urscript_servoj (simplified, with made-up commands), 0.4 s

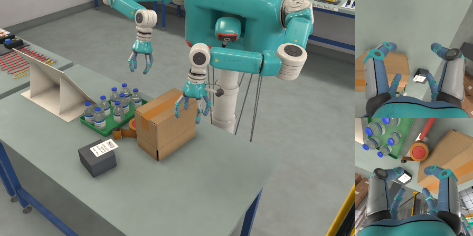R joints 70 68 -71 130 71 -81 6, 400 -240 316, 26 0 -97, 29 95 8, 58, tips 0 -36 123, 36 0 123, 0 36 123, -36 0 122. L joints 74 31 -63 82 69 -91 -65, 538 111 310, 18 2 -98, 59 80 12, 90, tips 0 52 123, 52 0 123, 0 -52 123, -51 0 123. Torso joints 644. Base. Camera 1299 558 969, -66 -44 -61, -56 83 1
right: servoj([1.2155, 1.1791, -1.2390, 2.2619, 1.2390, -1.4052, 0.1089])
right: rq_move(137)
right: set_thumb([0.000, -0.036, 0.123])
right: set_index([0.036, 0.000, 0.123])
right: set_middle([0.000, 0.036, 0.123])
right: set_ring([-0.036, 0.000, 0.122])
left: servoj([1.2953, 0.5475, -1.0977, 1.4251, 1.2092, -1.5829, -1.1353])
left: rq_move(72)
left: set_thumb([0.000, 0.052, 0.123])
left: set_index([0.052, 0.000, 0.123])
left: set_middle([0.000, -0.052, 0.123])
left: set_ring([-0.051, 0.000, 0.123])
set_torso([0.644])
set_base([0.000, 0.000, 0.0000])

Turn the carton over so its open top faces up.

right: servoj([1.1547, 1.2121, -1.1941, 2.2298, 1.3030, -1.3126, 0.1768])
right: rq_move(76)
right: set_thumb([0.000, -0.054, 0.123])
right: set_index([0.054, 0.000, 0.123])
right: set_middle([0.000, 0.054, 0.123])
right: set_ring([-0.054, 0.000, 0.122])
left: servoj([1.2193, 0.5661, -1.0134, 1.4848, 1.2480, -1.5768, -0.8475])
left: rq_move(34)
left: set_thumb([0.000, 0.062, 0.123])
left: set_index([0.062, 0.000, 0.123])
left: set_middle([0.000, -0.062, 0.123])
left: set_ring([-0.061, 0.000, 0.123])
